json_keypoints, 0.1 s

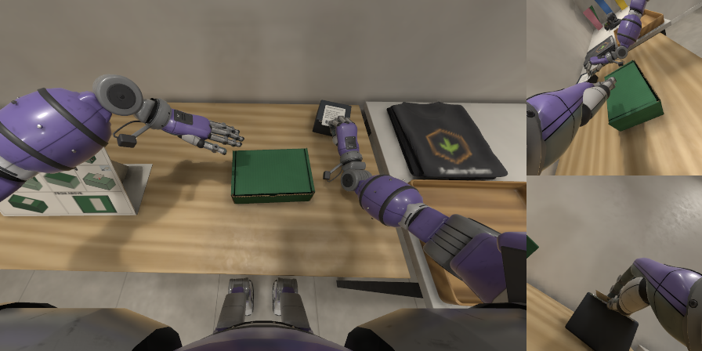R 581 -247 862, 88 8 -47, 47 5 88, 0, tips 15 43 124, 21 55 125, 4 53 126, -12 51 121. L 405 162 949, 0 0 -100, -21 98 0, 30, tips 55 -104 74, 26 -144 96, 5 -153 102, -18 -145 97. Base. Head 0 62. Camera 101 0 1387, 47 0 -88, 0 -100 0
{"right": {"points": [475.6, -257.5, 918.6, 576.4, -247.8, 853.5, 585.8, -246.8, 871.2], "thumb": [15.5, 43.2, 124.0], "index": [21.3, 54.6, 125.2], "middle": [3.5, 53.5, 125.7], "ring": [-12.1, 51.1, 121.5]}, "left": {"points": [405.1, 161.8, 1069.5, 399.7, 186.1, 949.5, 410.3, 137.3, 949.5], "thumb": [55.2, -103.7, 74.3], "index": [26.4, -144.2, 96.4], "middle": [4.6, -152.9, 102.3], "ring": [-17.7, -145.0, 97.2]}, "base": [0.0, 0.0, 0.000], "head": [0.001, 1.082]}

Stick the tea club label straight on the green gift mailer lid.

{"right": {"points": [471.8, -257.6, 927.0, 572.4, -247.8, 861.5, 581.8, -246.8, 879.1], "thumb": [17.4, 62.7, 115.4], "index": [20.3, 43.0, 120.5], "middle": [4.3, 45.3, 122.0], "ring": [-12.0, 48.2, 120.2]}, "left": {"points": [405.1, 161.8, 1069.9, 399.9, 185.9, 949.8, 410.5, 137.4, 949.9], "thumb": [55.7, -103.8, 73.6], "index": [26.4, -145.4, 94.7], "middle": [4.7, -153.0, 102.2], "ring": [-18.1, -144.9, 97.3]}}
